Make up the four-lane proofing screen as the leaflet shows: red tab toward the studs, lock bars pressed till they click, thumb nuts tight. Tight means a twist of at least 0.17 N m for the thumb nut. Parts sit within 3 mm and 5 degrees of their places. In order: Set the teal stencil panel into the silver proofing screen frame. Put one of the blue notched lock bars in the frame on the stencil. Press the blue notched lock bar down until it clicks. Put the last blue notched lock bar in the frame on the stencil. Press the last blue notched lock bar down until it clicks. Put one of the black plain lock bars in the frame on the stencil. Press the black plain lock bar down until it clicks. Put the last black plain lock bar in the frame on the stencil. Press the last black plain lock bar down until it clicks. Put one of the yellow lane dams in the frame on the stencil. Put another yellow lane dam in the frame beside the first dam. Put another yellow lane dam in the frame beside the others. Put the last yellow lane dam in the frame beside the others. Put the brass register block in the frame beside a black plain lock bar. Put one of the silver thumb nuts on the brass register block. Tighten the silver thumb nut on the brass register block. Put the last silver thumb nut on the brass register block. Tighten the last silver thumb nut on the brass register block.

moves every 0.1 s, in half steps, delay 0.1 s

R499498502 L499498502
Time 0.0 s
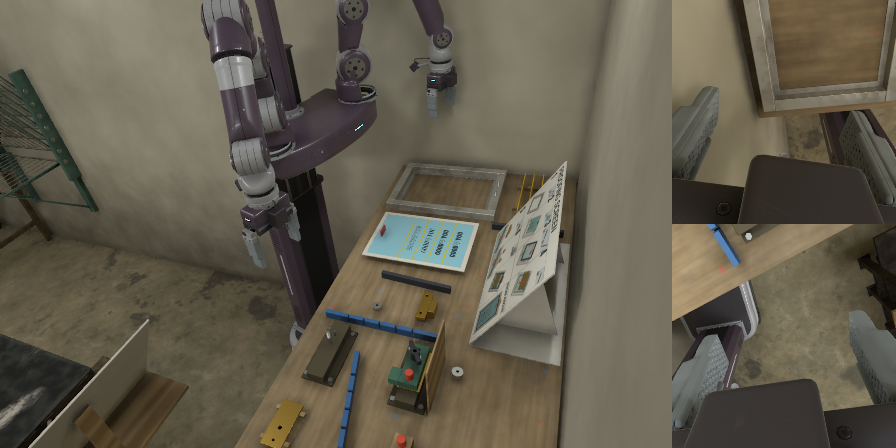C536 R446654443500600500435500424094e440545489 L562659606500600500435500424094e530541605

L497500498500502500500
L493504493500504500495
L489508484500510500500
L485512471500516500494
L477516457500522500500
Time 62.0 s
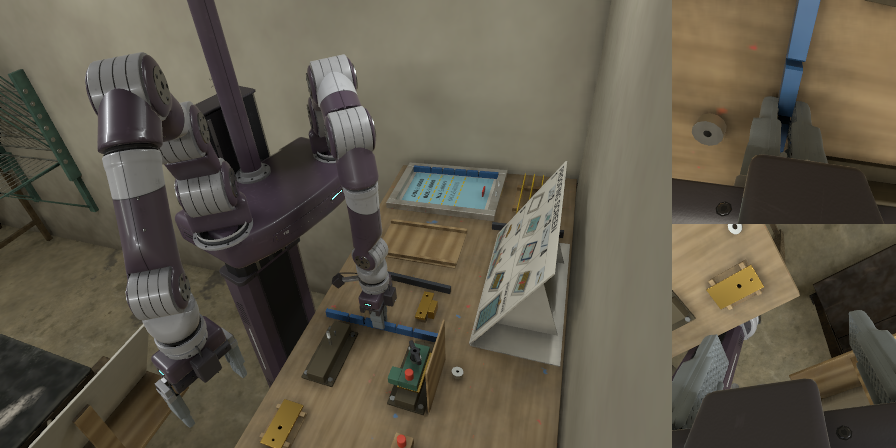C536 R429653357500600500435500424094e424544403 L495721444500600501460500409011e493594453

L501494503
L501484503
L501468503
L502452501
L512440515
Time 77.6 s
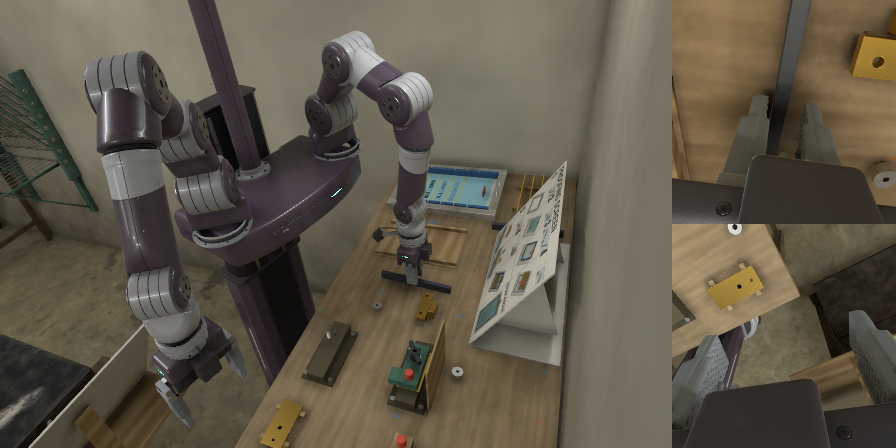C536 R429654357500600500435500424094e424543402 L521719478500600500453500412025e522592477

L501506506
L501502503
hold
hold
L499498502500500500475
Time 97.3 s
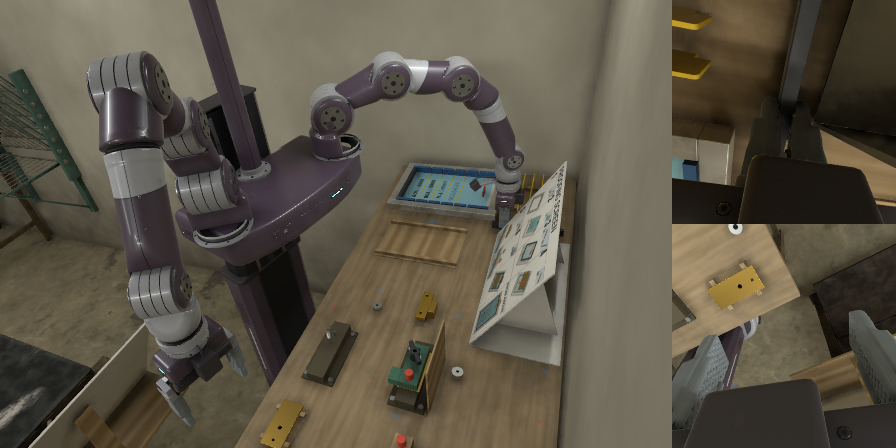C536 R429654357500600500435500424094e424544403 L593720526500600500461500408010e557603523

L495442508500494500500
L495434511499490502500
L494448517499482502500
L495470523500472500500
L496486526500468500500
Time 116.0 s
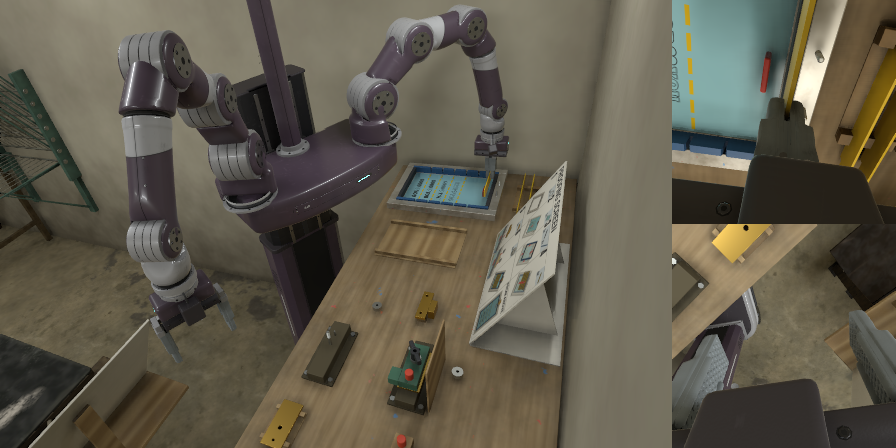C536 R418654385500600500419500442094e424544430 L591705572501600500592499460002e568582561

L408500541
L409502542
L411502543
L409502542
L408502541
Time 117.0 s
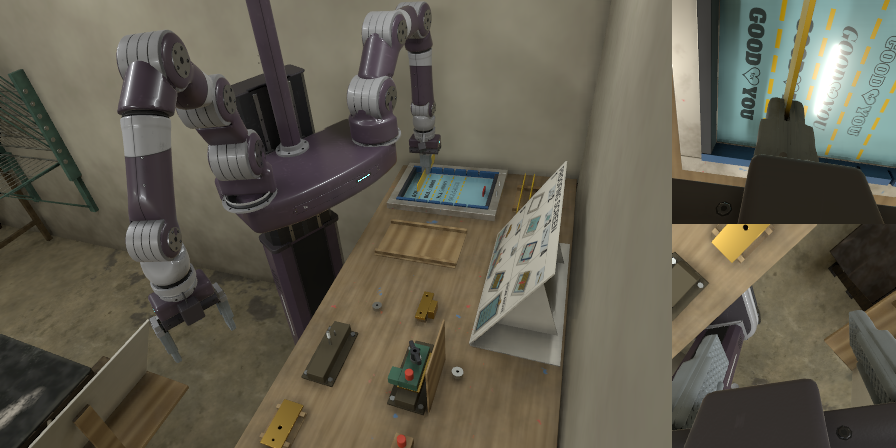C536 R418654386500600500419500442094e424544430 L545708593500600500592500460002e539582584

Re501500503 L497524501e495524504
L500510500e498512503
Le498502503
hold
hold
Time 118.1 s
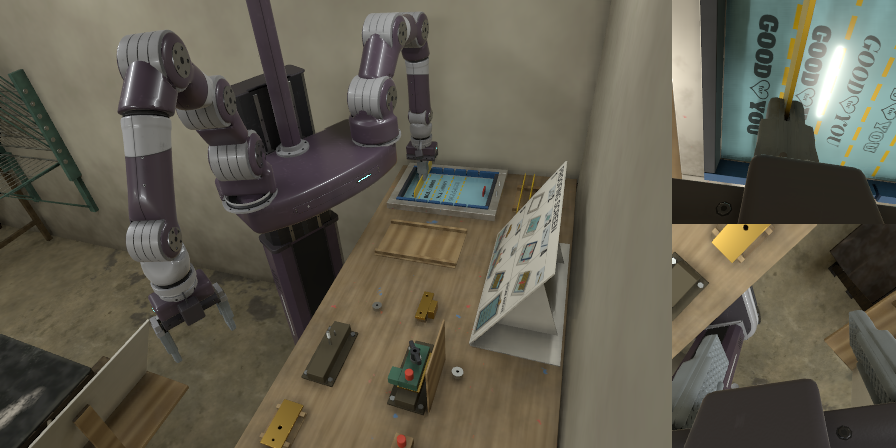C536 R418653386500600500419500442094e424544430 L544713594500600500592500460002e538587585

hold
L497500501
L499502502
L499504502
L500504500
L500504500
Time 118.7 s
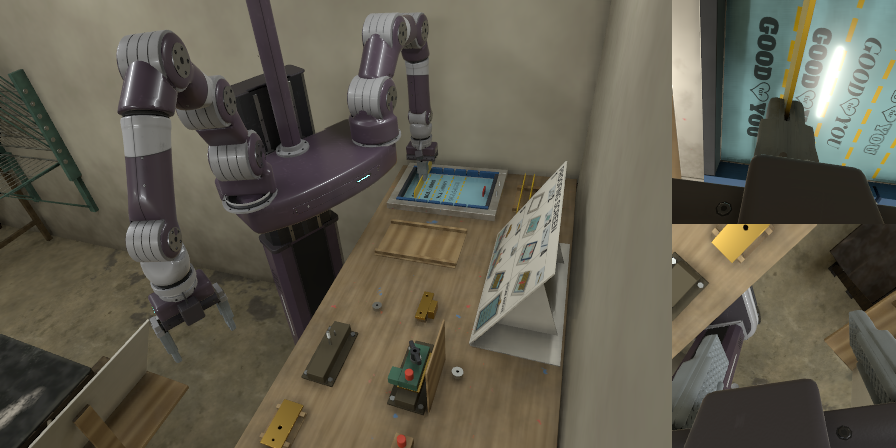C536 R418653386500600500419500442094e424544430 L543714594500600500592500460002e538588585

L500506500
L500506500
L501506498
L499506497
L498504499
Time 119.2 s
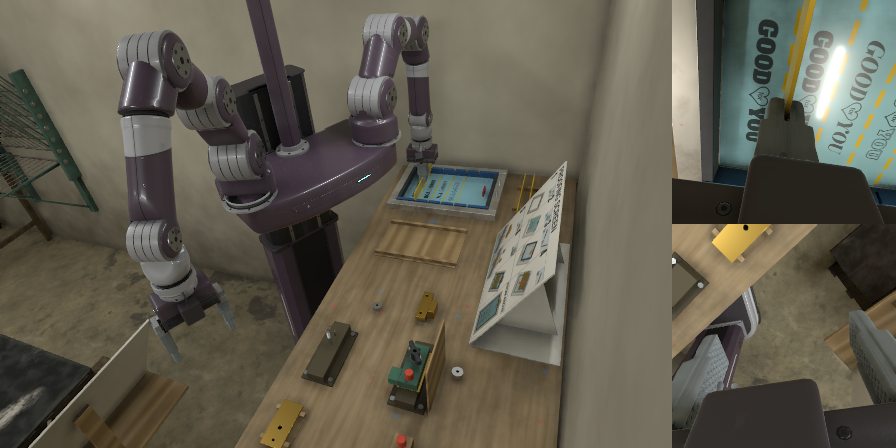C536 R418653386500600500419500442094e424544430 L544716594500600500592500460002e538590586

L500504500
L500504500
L500506500
L500506500
L500506500
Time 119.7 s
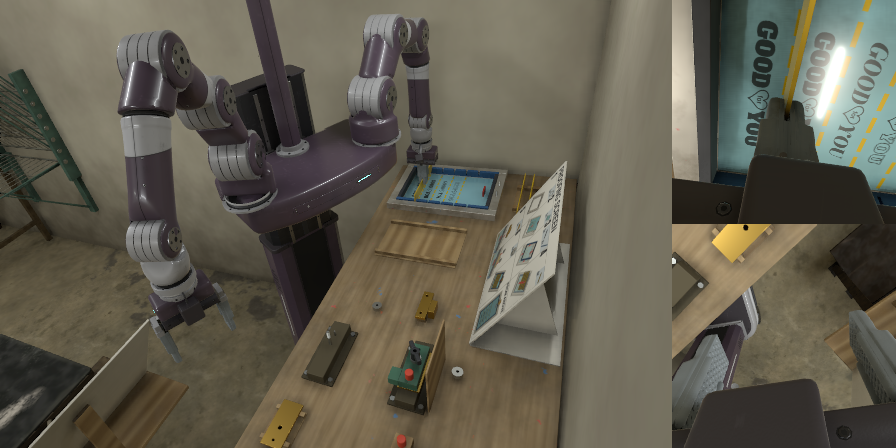C536 R418653386500600500419500442094e424544430 L543718594500600500592500460002e538591586

L500504500
L500504500
L500506500
L500506500
L500506500
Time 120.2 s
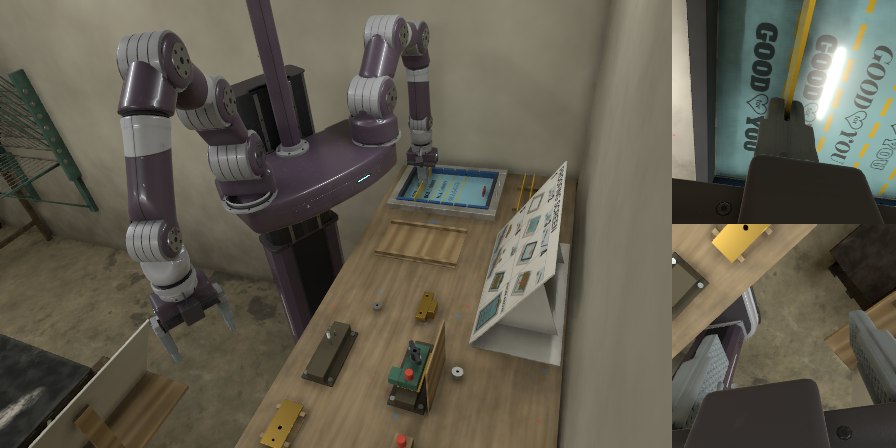C536 R418654386500600500419500442094e424544430 L543719594500600500592500460002e539593586

L500498500
hold
hold
hold
hold
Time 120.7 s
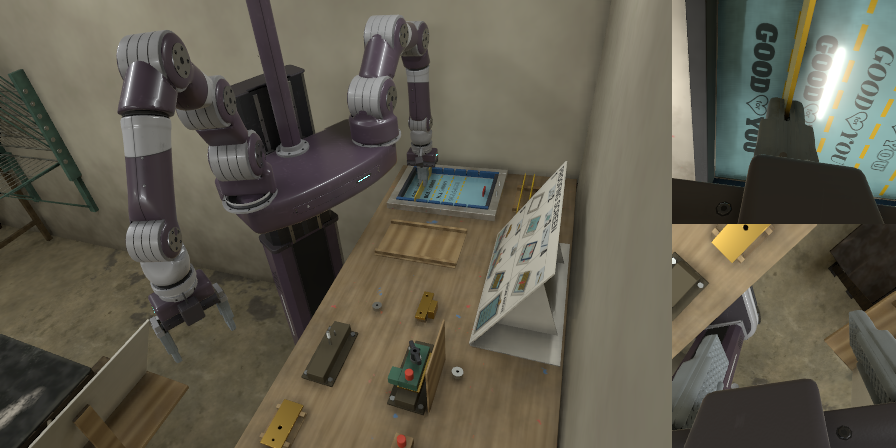C536 R418653386500600500419500442094e424544430 L543720594500600500592500460002e539593586

hold
Re498500499 L501500498e493502489
hold
L500502500
L500504500
hold
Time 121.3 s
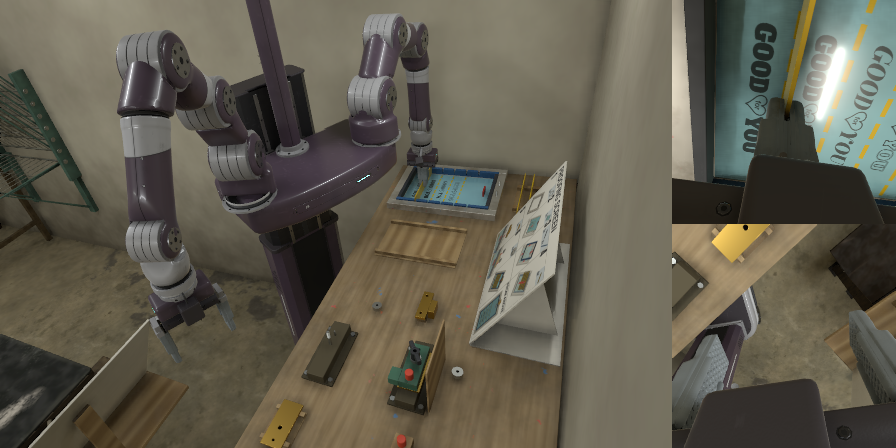C536 R418654385500600500419500442094e424544430 L544720594500600500592500460002e538594584

L500506500
L501508498
L499510497
L500500500
hold
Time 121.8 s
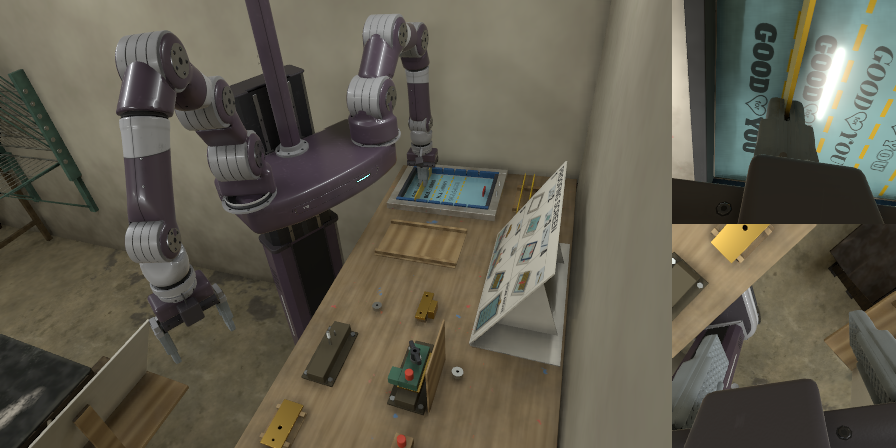C536 R418654385500600500419500442094e424544430 L544720594500600500592500460002e538594585

hold
hold
hold
hold
L498500499500500500514
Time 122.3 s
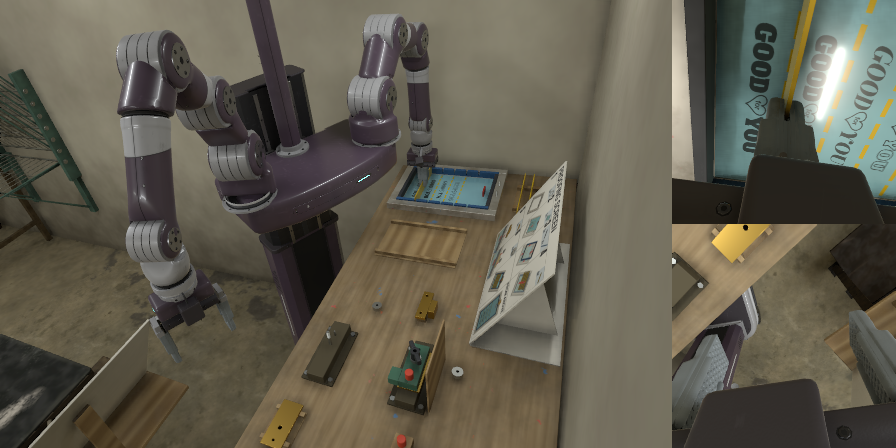C536 R418654385500600500419500442094e424544430 L544720594500600500592500460002e538594585

L499500497500500500512
hold
hold
hold
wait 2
L500490500
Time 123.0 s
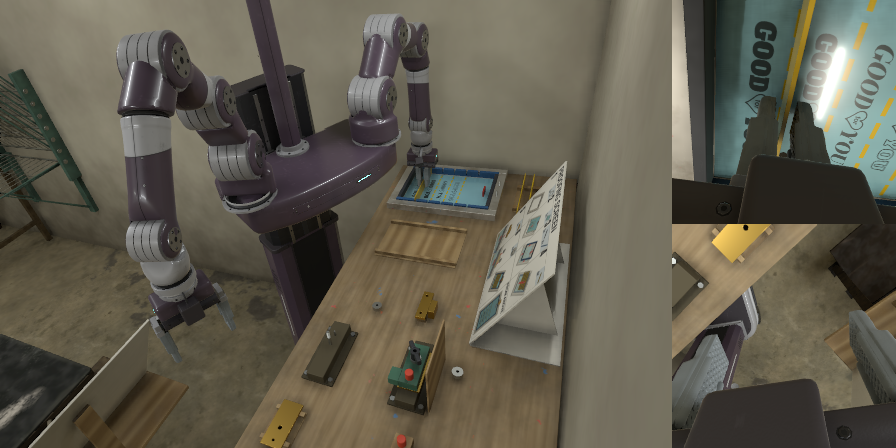C536 R418653386500600500419500442094e424544430 L544720594500600500592500460014e538594585

L500480500
L498462499
L505448496
L534452484
L566464471
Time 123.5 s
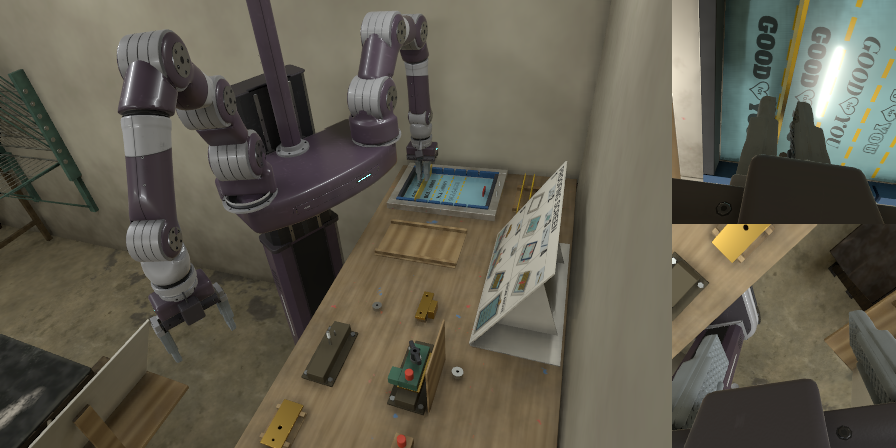C536 R418653386500600500419500442094e424544430 L544712594500600500592500460014e537586583

L583480463497500501500
L590494460
L589500457
L589500457
L590498455
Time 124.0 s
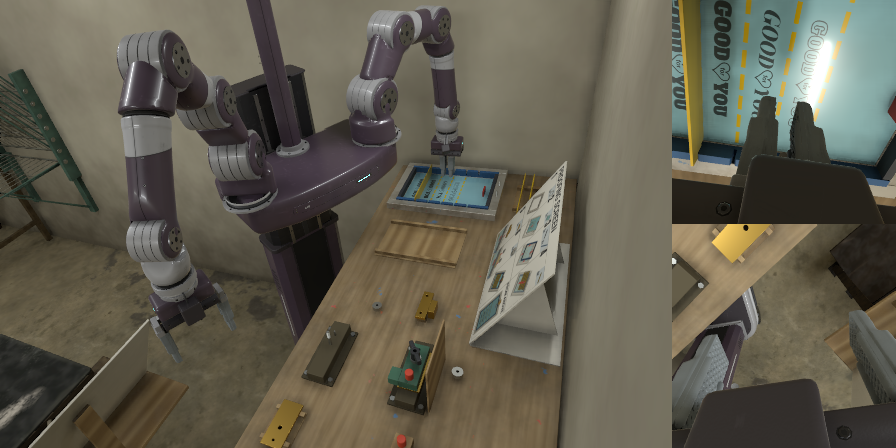C536 R418653385500600500419500442094e424544430 L565707585500600500592500460014e552583572

L590498455
L592500456
L596502457
L594500456
L591498453
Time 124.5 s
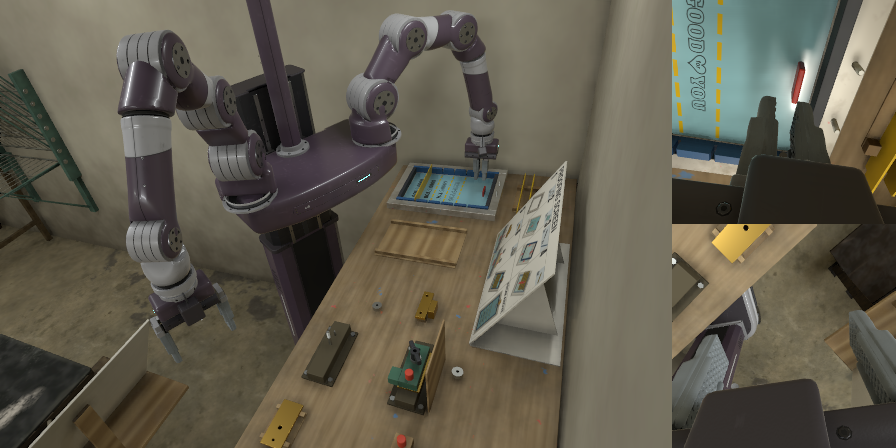C536 R418654385500600500419500442094e424544430 L589708573499600500592500460014e565586560

L590496455
L591496458
L591498458
L591500458
L589498457
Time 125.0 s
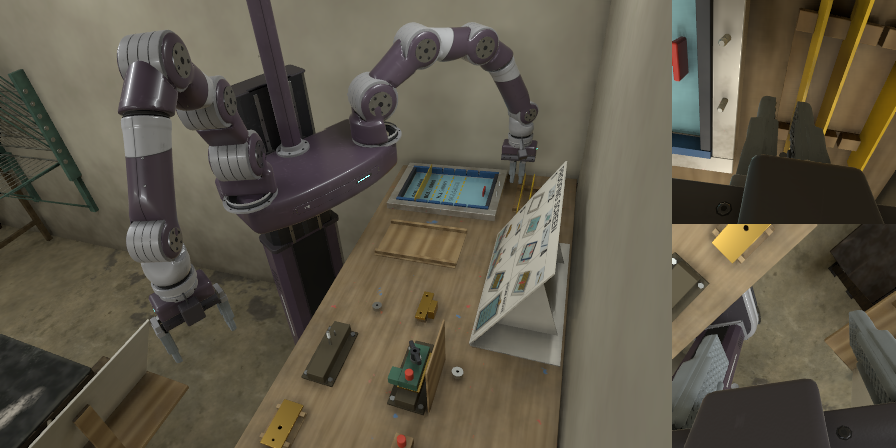C536 R418654385500600500419500442094e424544430 L614707562499600500592500460014e575594550

L586498457
L569510466
L544524478
L521526490
L505522496
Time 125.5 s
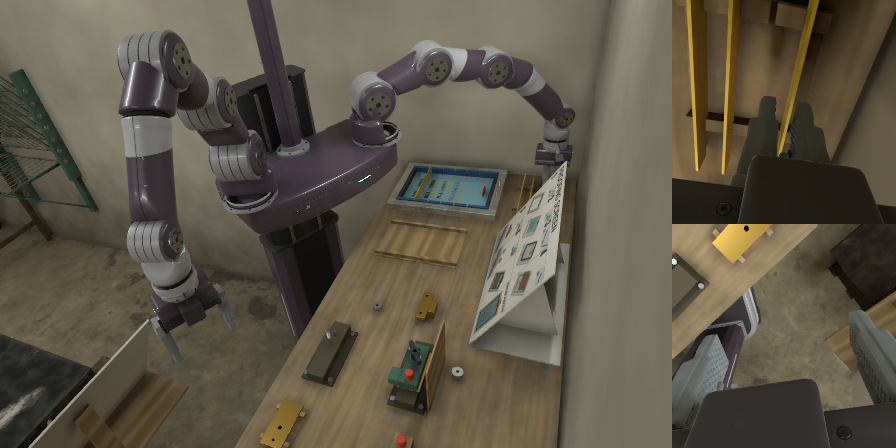C536 R418654385500600500419500442094e424544430 L635711552499600500592501460014e582610543

hold
hold
hold
hold
hold
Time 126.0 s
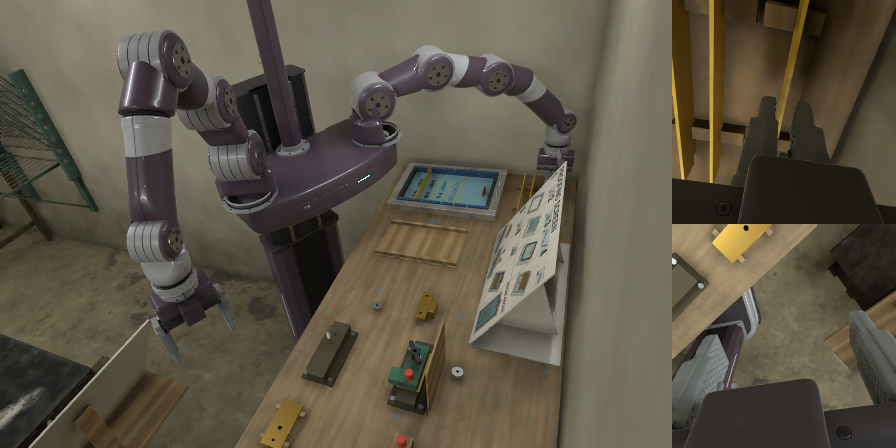C536 R418654385500600500419500442094e424544430 L635713552500600499592500460014e582611543

hold
L497498501
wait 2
L497502501
L496506500
L497512501
L497518501
L497522501502502501500
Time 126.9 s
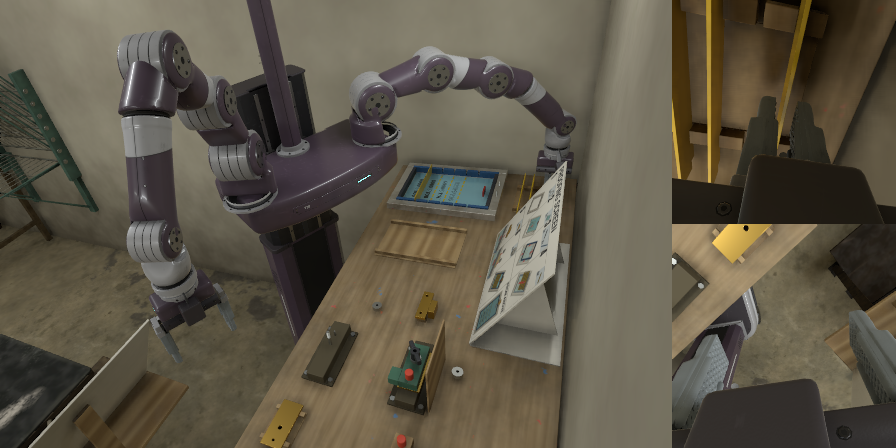C536 R418654385500600500419500442094e424544430 L635715552500600499592500460014e582612543

L497520501
L497516501
L499508502
hold
L497498501
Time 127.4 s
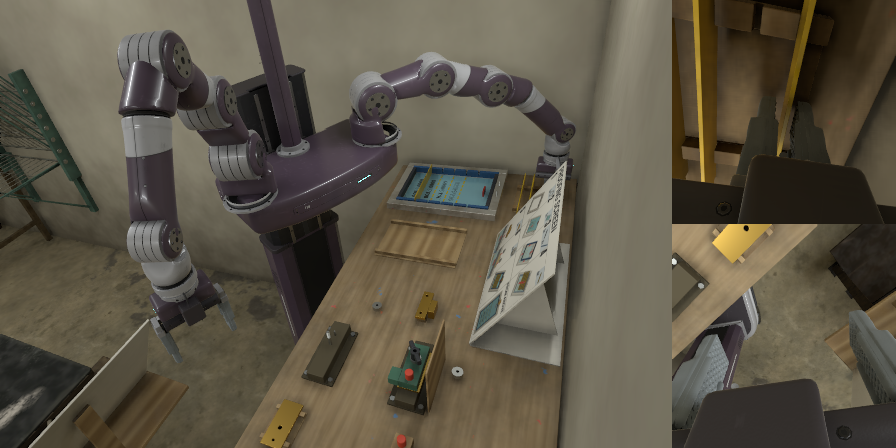C536 R418654385500600500419500442094e424544430 L635720552499600500591501459014e582618542

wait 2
L500498500
L503498499
L501498498500498500500
hold
L497498501
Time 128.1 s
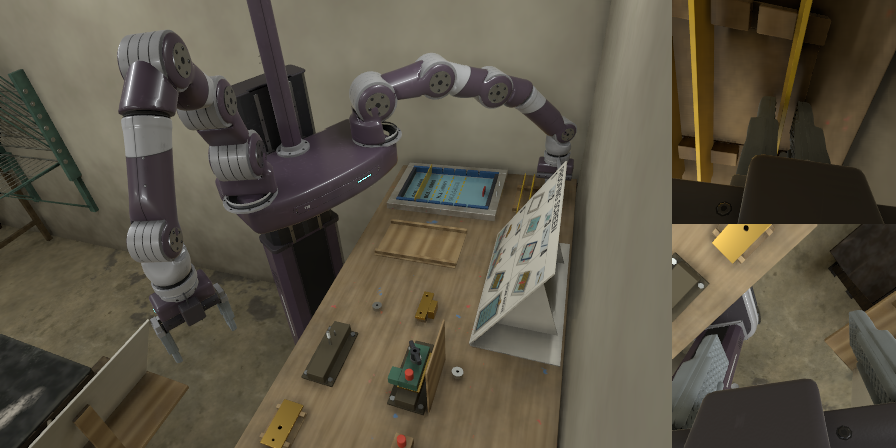C536 R418654385500600500419500442094e424544430 L635720551499600500592501460014e582619542

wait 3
L499498502500500500486
hold
L497498501
hold
hold
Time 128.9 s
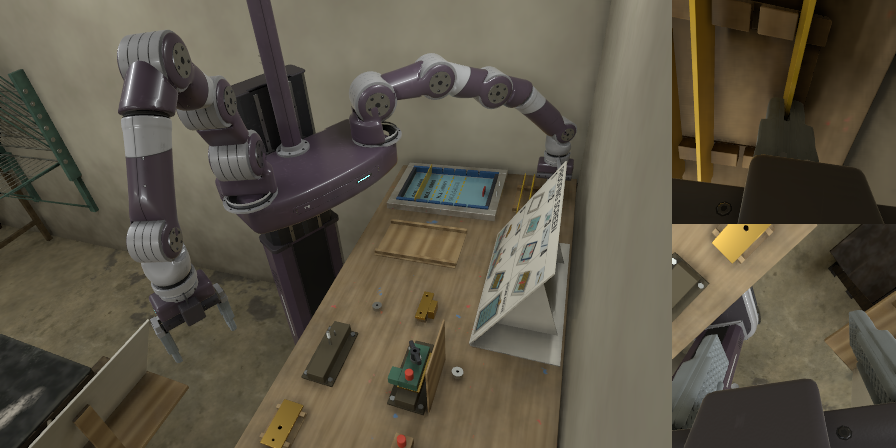C536 R418654385500600500419500442094e424544430 L635720552499600500592501460002e582619542

hold
L497492501
L497482501
L497464501
L494446501499500497500
L479436510
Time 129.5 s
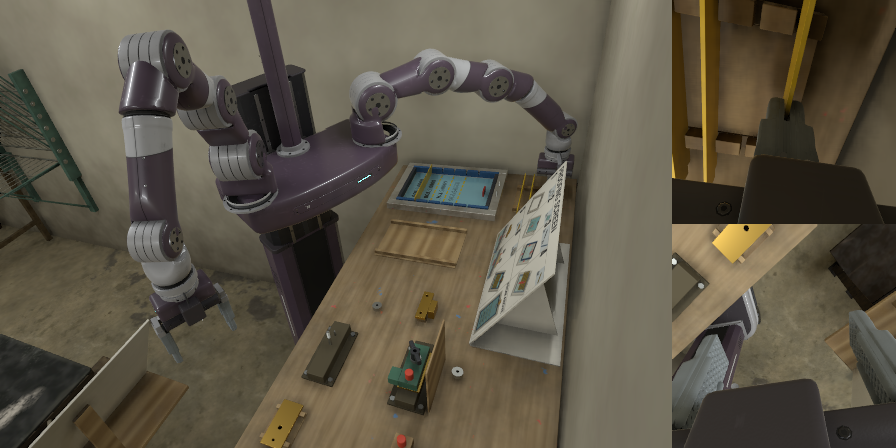C536 R418654385500600500419500442094e424544430 L635715552500600500592500460002e582615542

L462436523
L436460533
L418486540
L409498542
L409500539
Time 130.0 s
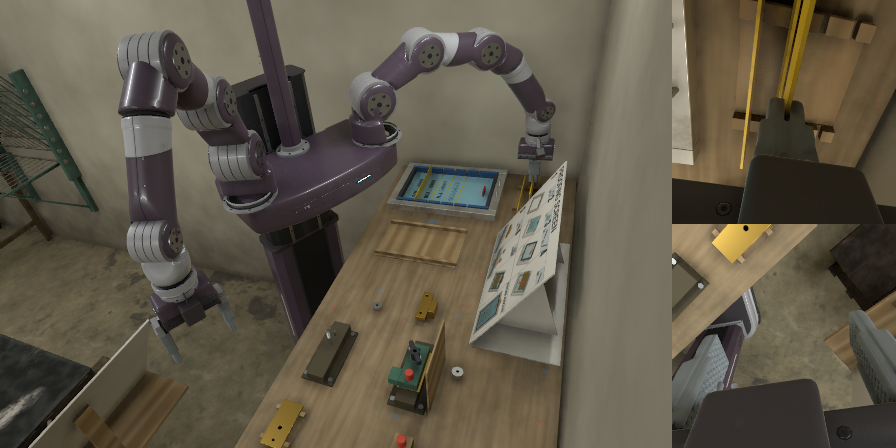C536 R418654385500600500419500442094e424544430 L620705559501600500592499460002e578595547

L410500538
L413498537
L413496540
L411498543
L411500543
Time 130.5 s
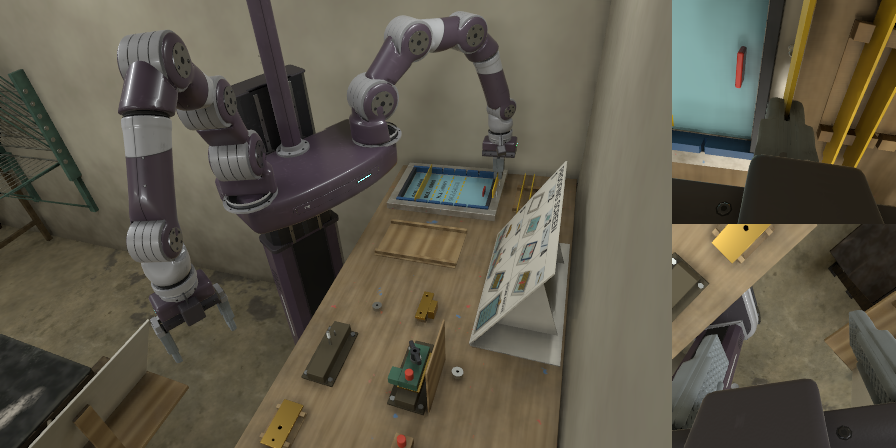C536 R418654385500600500419500442094e424544430 L597705570501600500592499460002e568586556

L412500539
L414500538
L413502540
L413500540
L413498540
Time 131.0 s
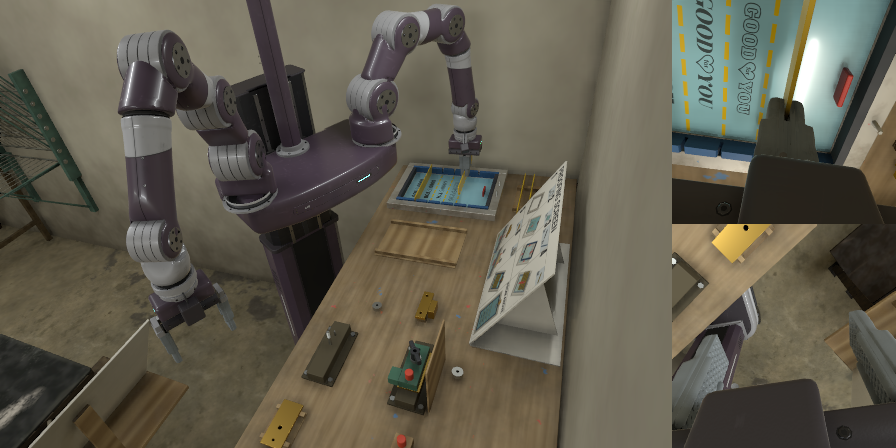C536 R418654385500600500419500442094e424544430 L573705580501600500591499460002e557582567

L414500543
L418508540
L440524528
L464536515
L485534505
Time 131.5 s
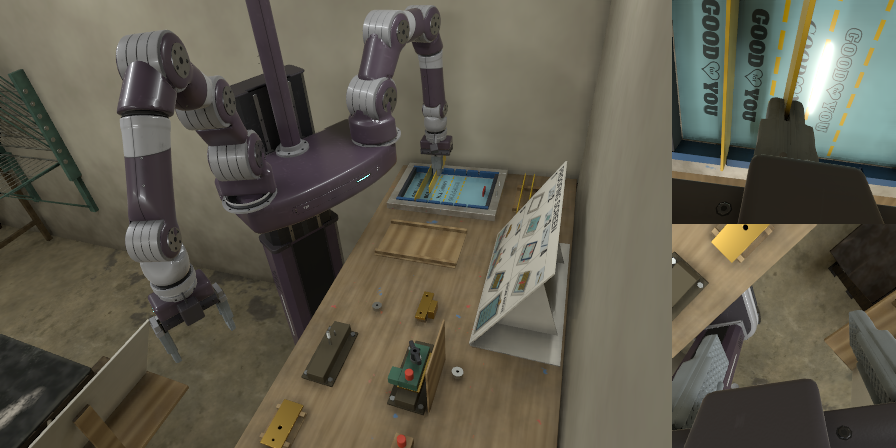C536 R418654386500600500419500442094e424544430 L554709589501600500592499460002e545582577

L497524501
hold
hold
L498498499
hold
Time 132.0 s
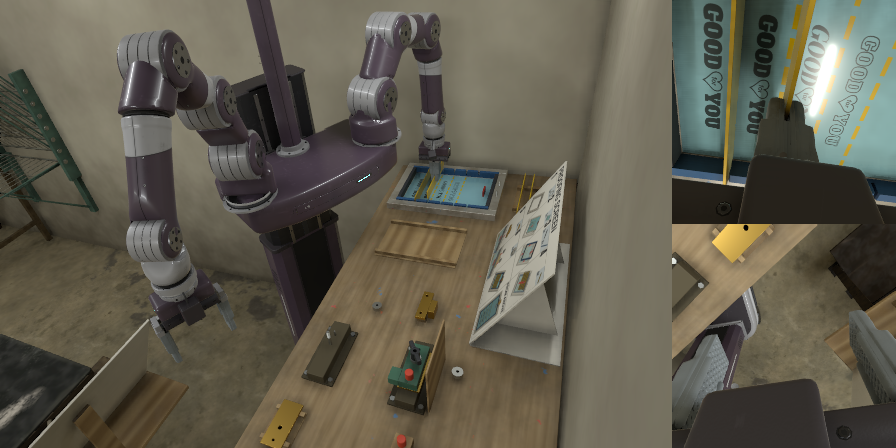C536 R418653385500600500419500442094e424544430 L553713590501600500592499460002e545587579

hold
L500500500
hold
L499502502
L499504502
L498506499
L499506497
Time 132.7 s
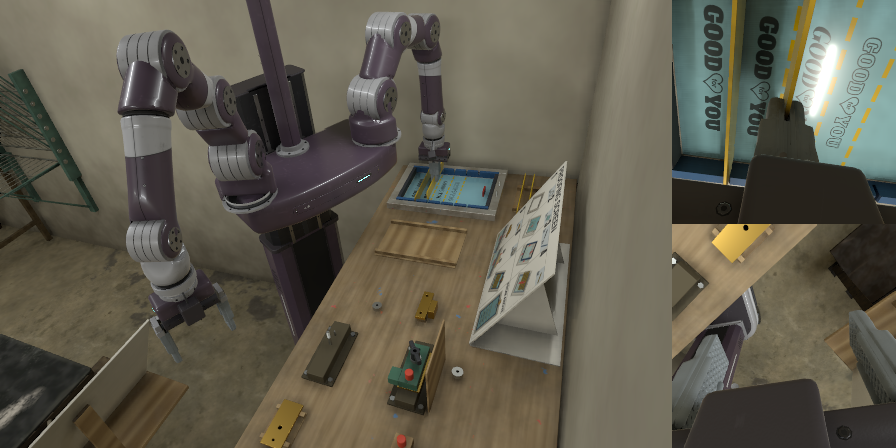C536 R418654385500600500419500442094e424544430 L553714590501600500592499460002e545588580

L500504500
L500504500
L500504500
L500506500
L500506500
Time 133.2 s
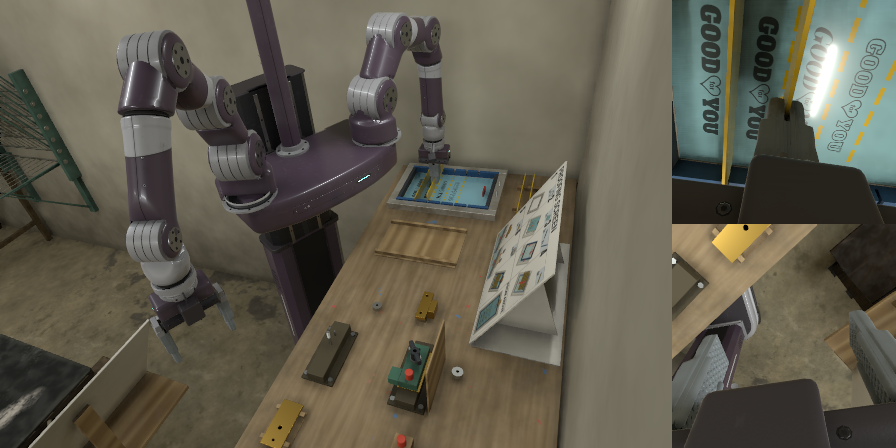C536 R418654386500600500419500442094e424544430 L553715590501600500592499460002e545590580

L498506499
L498504499
L500504500
L500506500
L500508500
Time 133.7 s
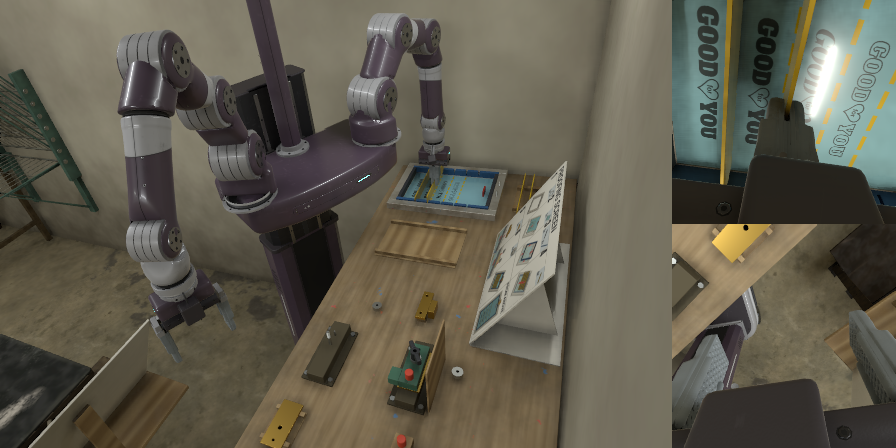C536 R418654386500600500419500442094e424544430 L553717590501600500592499460002e545591580

L498508499
L498506499
L500504500
L500506500
L500506500
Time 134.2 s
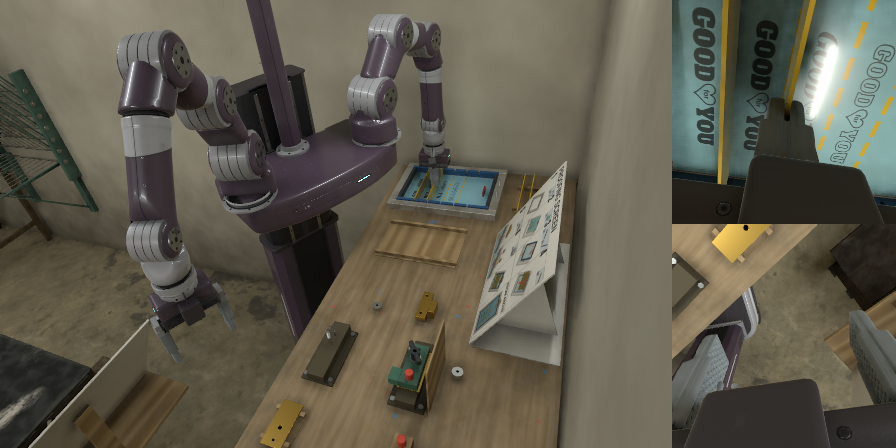C536 R418653386500600500419500442094e424544430 L553719590501600500592499460002e545593580

L500498500
hold
hold
hold
hold
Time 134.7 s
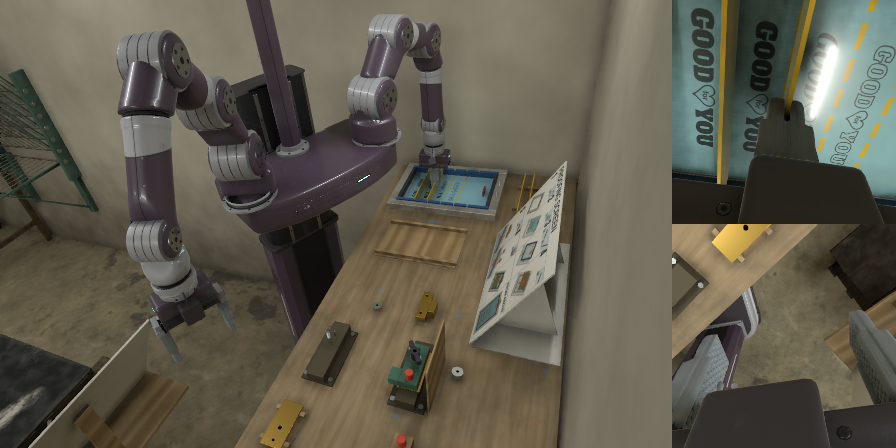C536 R418654386500600500419500442094e424544430 L553720590501600500592499460002e545594580

hold
L498500499500500500514
L498500499500500500513
hold
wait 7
L501490498
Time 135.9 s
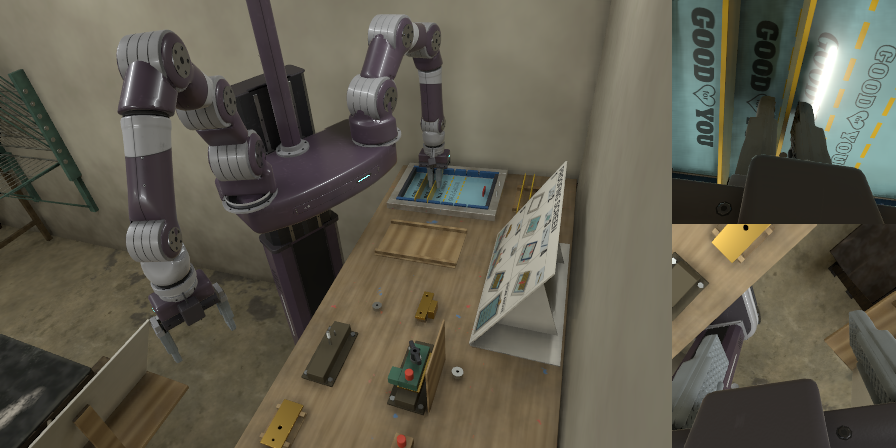C536 R418653386500600500419500442094e424544430 L553720590501600500592499460015e545594580

L503480499
L502464501
L504452498e495456482
L530452486e510462469
L558464473501502503500
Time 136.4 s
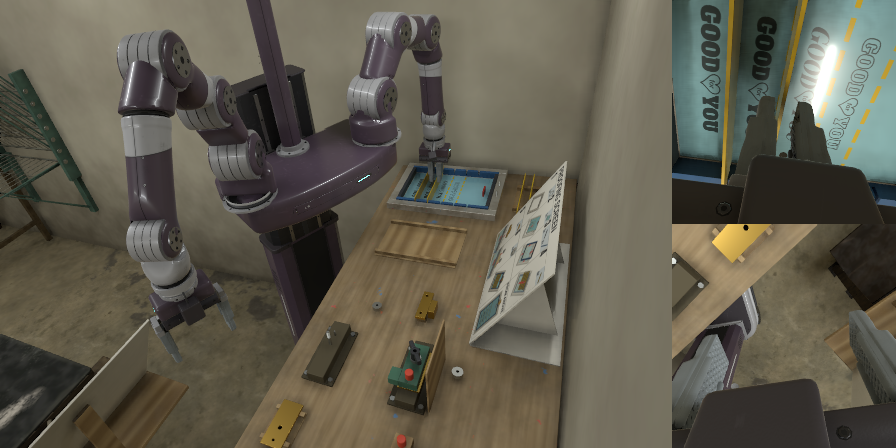C536 R418653386500600500419500442094e424544430 L554713590501600500592499460015e544587578

L577482464
L586496457
L588500454
L586498455
L583498458
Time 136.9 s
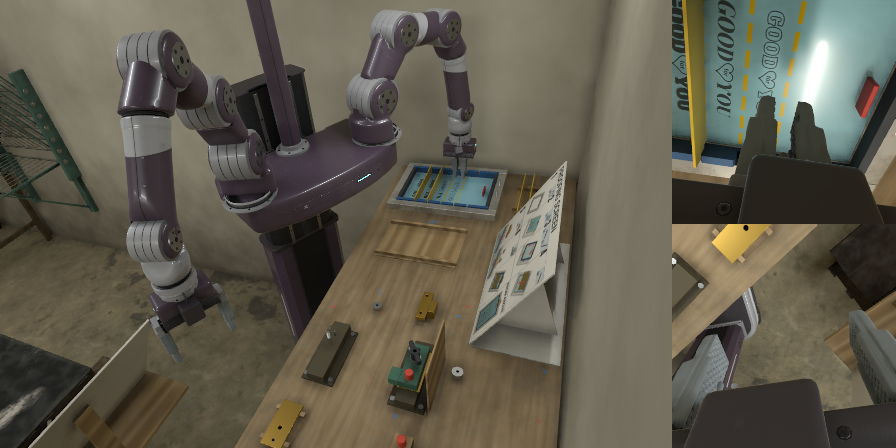C536 R418654385500600500419500442094e424543430 L574708580499600501591501459015e557584567

L585498459
L587498460
L590498460
L591496458
L590496455
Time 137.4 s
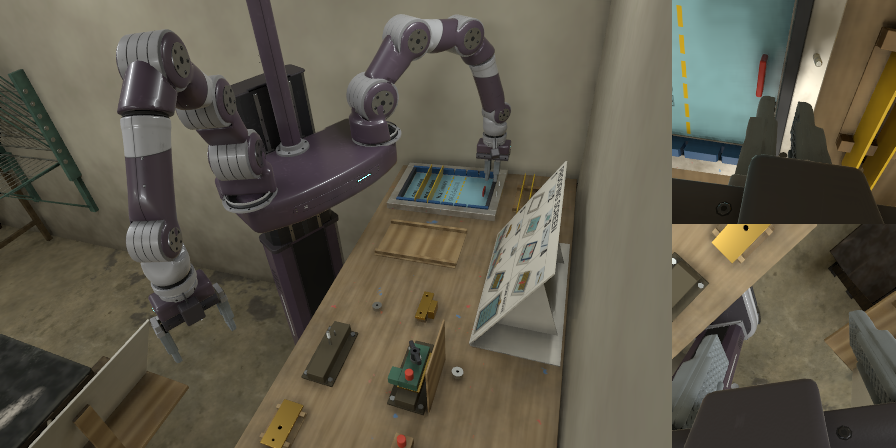C536 R418654385500600500419500442094e424543430 L597708569499600501591502459015e568589556

L590496455
L586500457
L565512468
L541524481
L520526491
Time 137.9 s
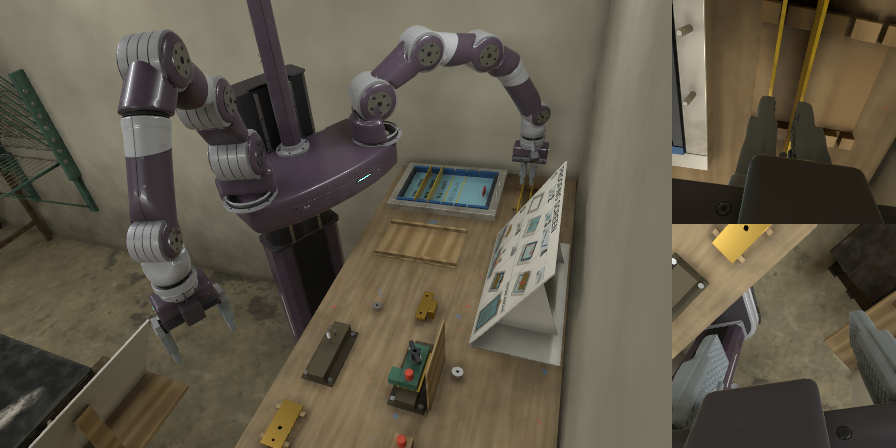C536 R418654385500600500419500442094e424543430 L620708559499600501591502459015e577598547

L507520497
L500510500499500497500
hold
L497498501
hold
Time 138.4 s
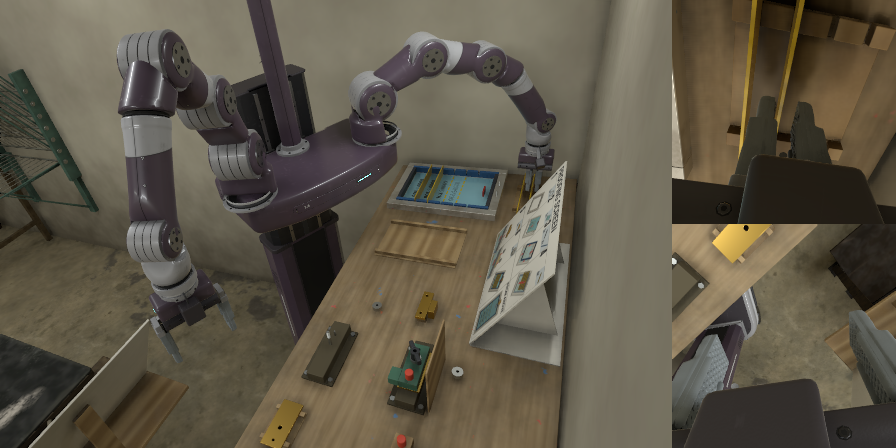C536 R418654385500600500419500442094e424543430 L623713557500600500591501459015e578603546

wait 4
L496498502
hold
hold
hold
L498504499
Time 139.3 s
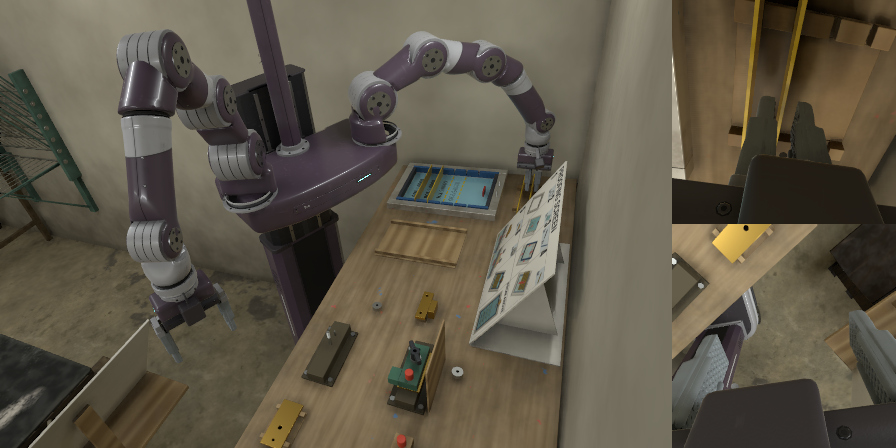C536 R418654385500600500419500442094e424543430 L622713558500600500591500459015e578603547

L498512499
L499520502
L498524503
L497522501
L497518498
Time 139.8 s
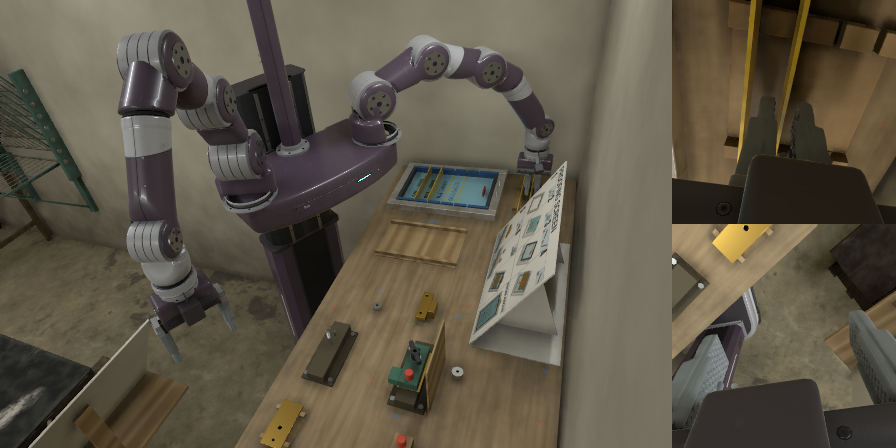C536 R418654385500600500419500442094e424543430 L622718558500600500591501459015e579607547

L497510498
L497502501
hold
hold
L499498502500500500485
hold
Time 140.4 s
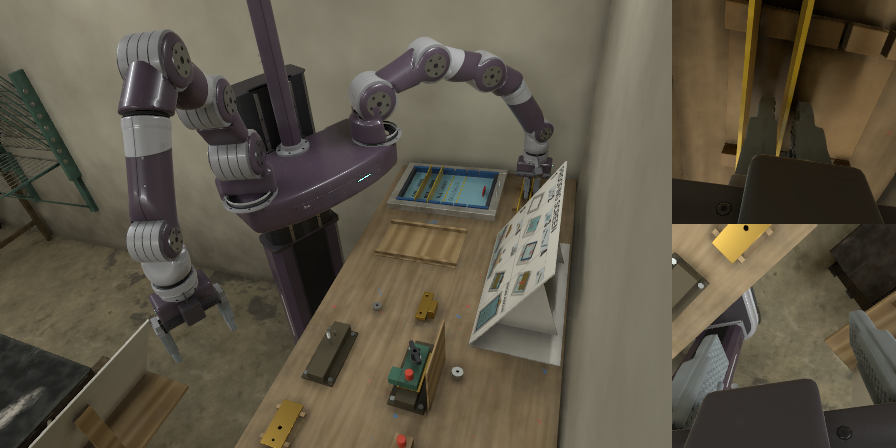C536 R418654385500600500419500442094e424543430 L622720557500600500591500459012e579609547

hold
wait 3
L498490499
L498482499
L497466501
L494452501498500499500
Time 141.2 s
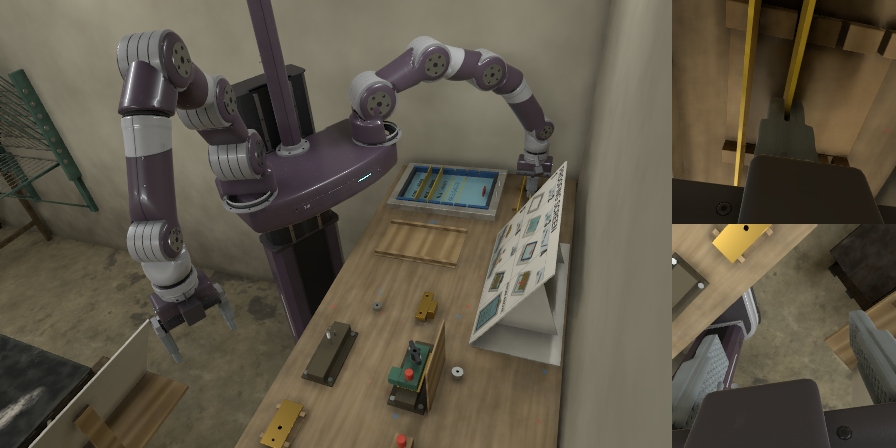C536 R418654385500600500419500442094e424543430 L622718557500600500591500459002e579608547

L483438508
L467436515
L443456526
L423484536499498502500
L416498539
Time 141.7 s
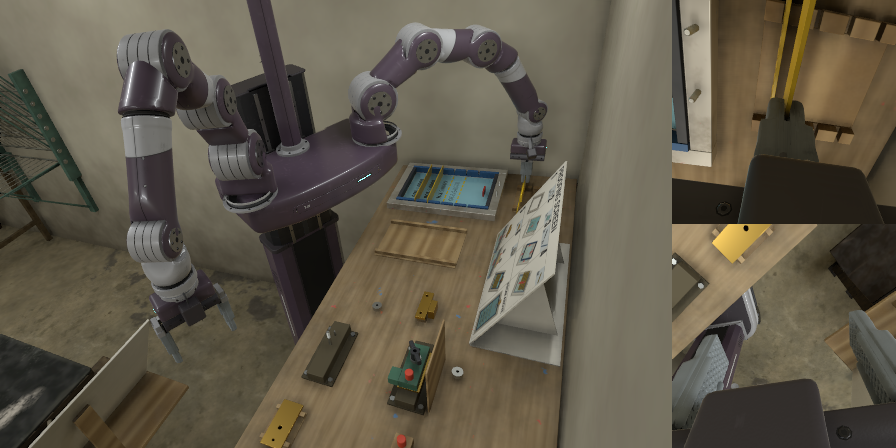C536 R418654385500600500419500442094e424543430 L615705561501600500591499459002e574592549

L415498541
L417500542
L418502540
L418502540
L418502540
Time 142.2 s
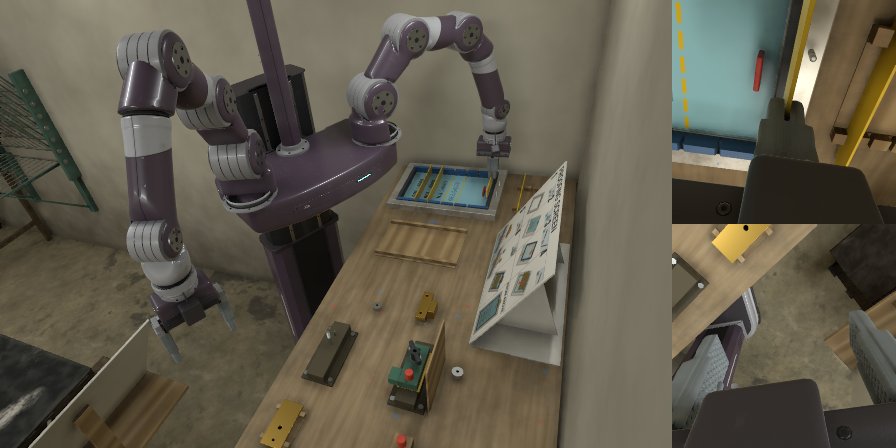C536 R418654385500600500419500442094e424543430 L593705571501600499592499460002e565585558

L416502539
L414502538
L414502538
L422504538
L445520527
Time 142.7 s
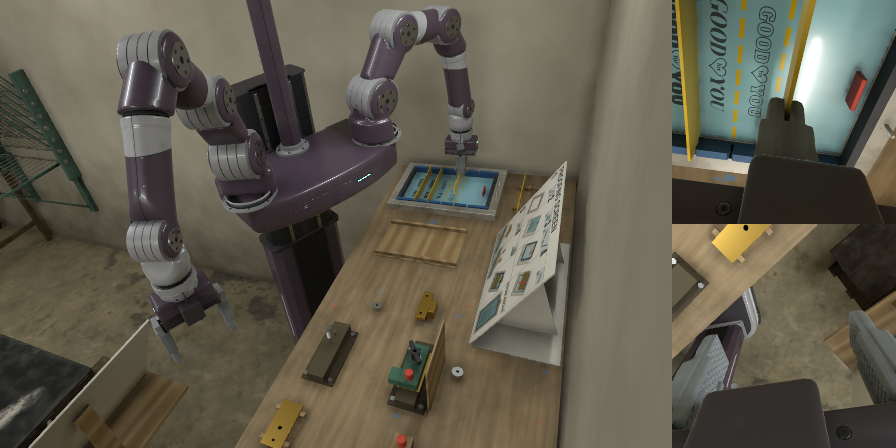C536 R418654385500600500419500442094e424543430 L571706582501600499592499460002e554582569

L470536514
L487534506
L496522502
hold
hold
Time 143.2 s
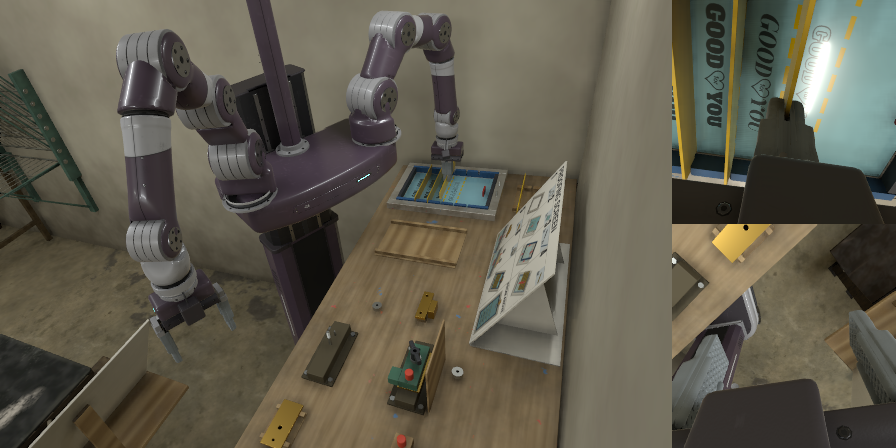C536 R418653386500600500419500442094e424543430 L563713586500600499592500460002e551588574

hold
hold
hold
hold
L501500498
L501500498
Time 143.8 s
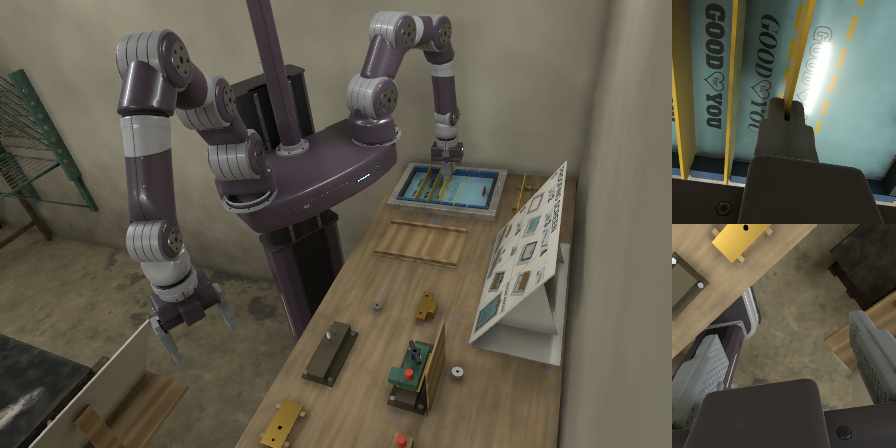C536 R418654385500600500419500442094e424543430 L563713586500600499592500460002e551588574

hold
hold
L500500500
L500502500
L500504500
L500506500
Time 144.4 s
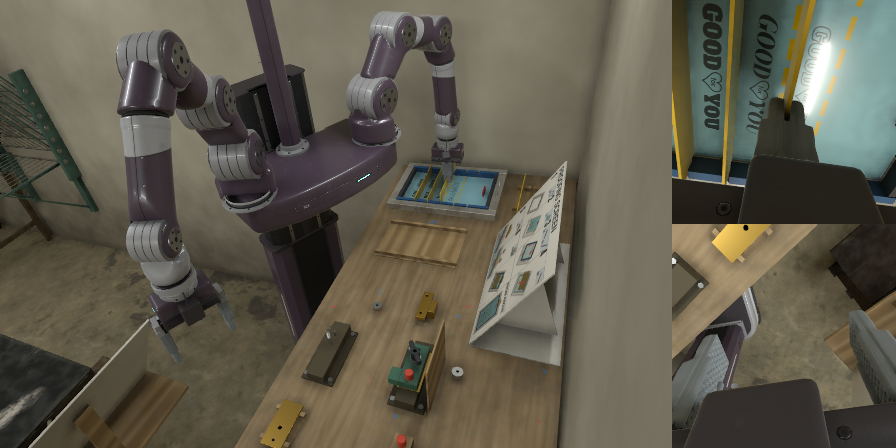C536 R418654385500600500419500442094e424543430 L563714586500600499592500460002e551589574

L500506500
L498506499
L498506499
L500504500
L500504500
